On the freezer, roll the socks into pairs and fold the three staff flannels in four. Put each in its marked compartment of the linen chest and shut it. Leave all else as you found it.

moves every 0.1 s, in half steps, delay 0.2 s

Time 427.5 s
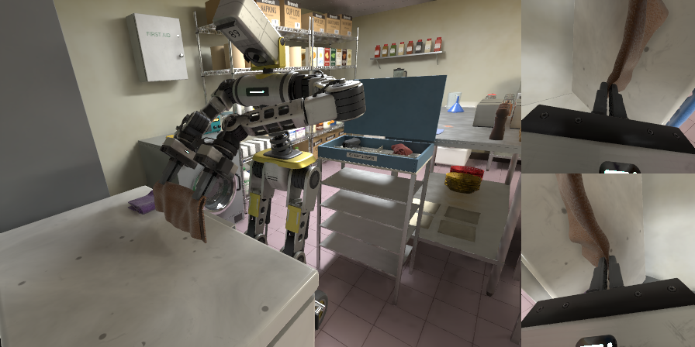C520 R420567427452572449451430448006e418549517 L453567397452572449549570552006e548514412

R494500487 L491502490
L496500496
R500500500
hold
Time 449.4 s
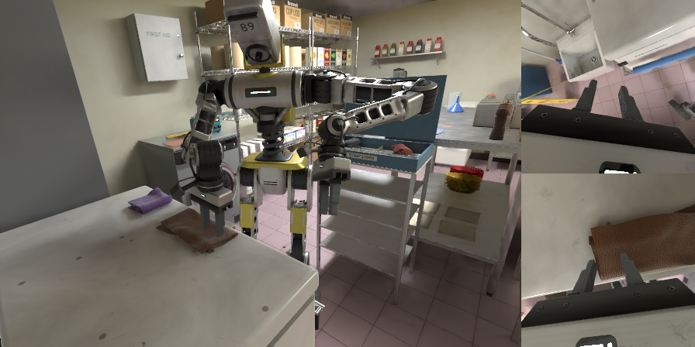C520 R461593400492599506425490565044e440552464 L534578389485587453476543587040e609517440

hold
hold
hold
R501504502
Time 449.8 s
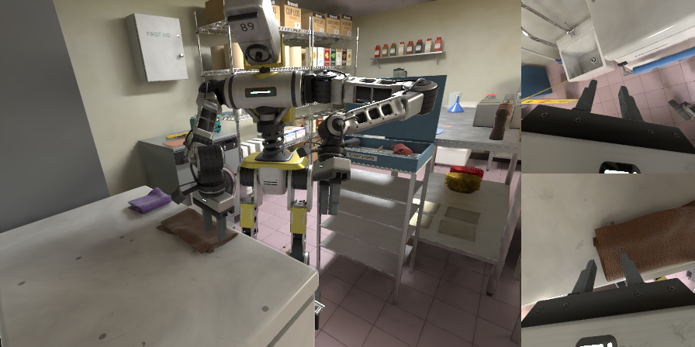C520 R462594398492599508427489568044e443549462 L534578389485587453476543587040e609517440

R501510502
R501514502498500501500
R501516502
R501518502
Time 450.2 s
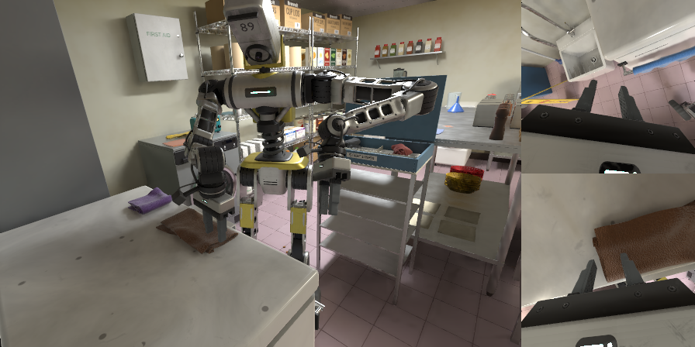C520 R462595399492599507427489568044e443550462 L534578389485587453476543587040e609517440

R501520502
R501518502
R501512502
hold
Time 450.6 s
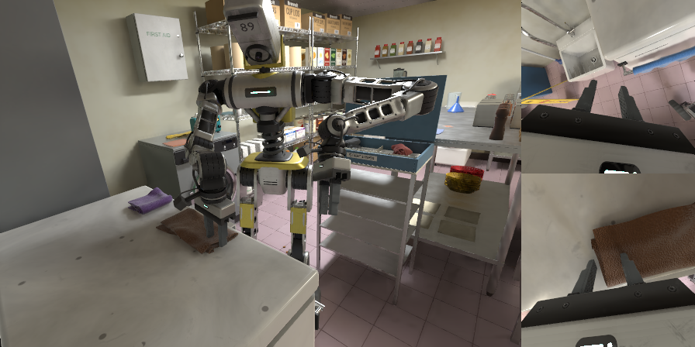C520 R462599399492599507427490568044e443551463 L534578389485587453476543587040e609517440

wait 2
R500502500
R500504500
R500504500
R500504500
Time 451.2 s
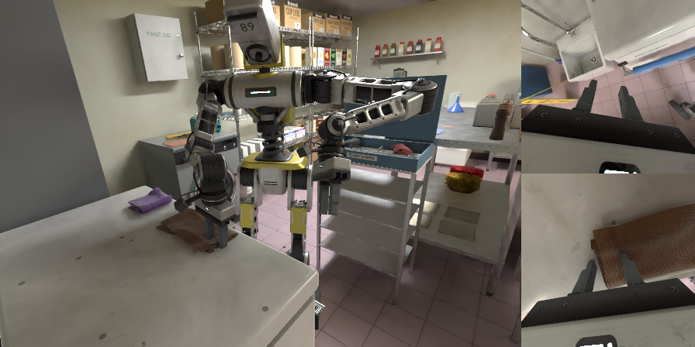C520 R462600399492599507427490568044e443552464 L534578389485587453476543587040e609517440

R500504500
R500504500
hold
R500506500
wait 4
R498504501500500500496
R497504503501500502500
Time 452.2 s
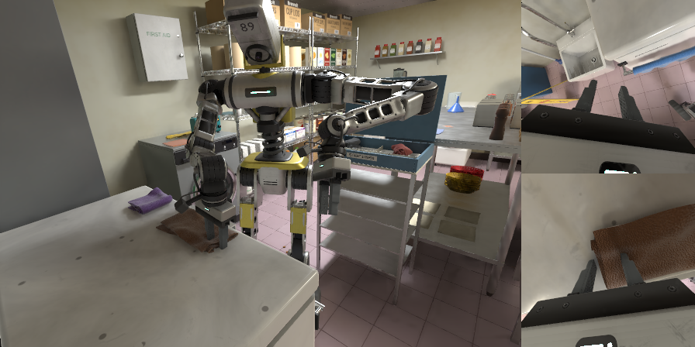C520 R462601399492599507427489568044e444552463 L534578389485587453476543587040e609517440

R497506503501500502494
R495506504502500501500
R495506506502500501494
R495506506503500503500
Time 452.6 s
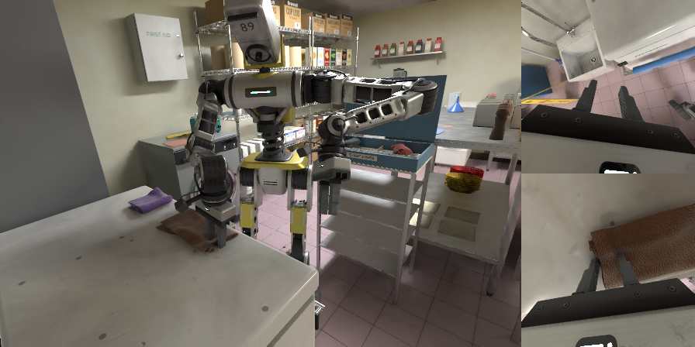C520 R462601400490599507427488568035e444552463 L534578389485587453476543587040e609517440

R495506504503500503494
R495504504506500505500
R495506504506500505494
R493506506503500503500
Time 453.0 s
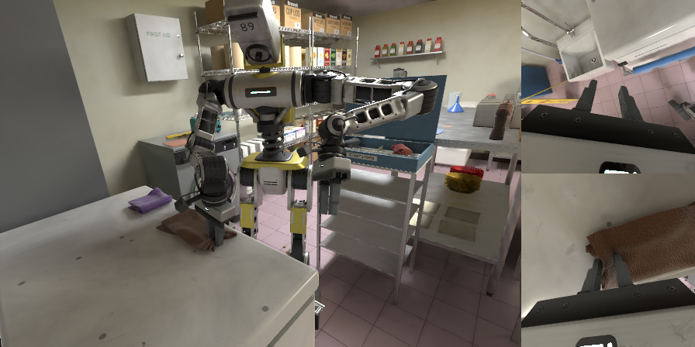C520 R461601400488599510428485567024e444552463 L534578389485587453476543587040e609517440

R493504506502500501495
R493506506
R495506504500500500495
R493504506
